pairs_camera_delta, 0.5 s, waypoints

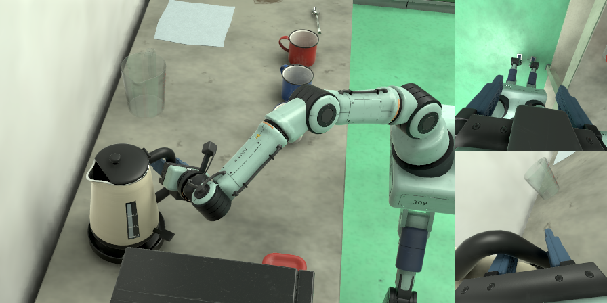R -141 26 1741, -48 -34 81, 82 16 55, 47. L 542 45 1439, -2 71 71, -99 -11 8, 94. Camera 1407, 2 -71 -71

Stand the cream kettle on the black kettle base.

R: position x=+0 y=+14 z=+14 rotation rx=-2.0 ry=-1.8 rz=+1.8 grip=-8 | L: position x=+1 y=+0 z=+0 rotation rx=+0.0 ry=+0.0 rz=+0.1
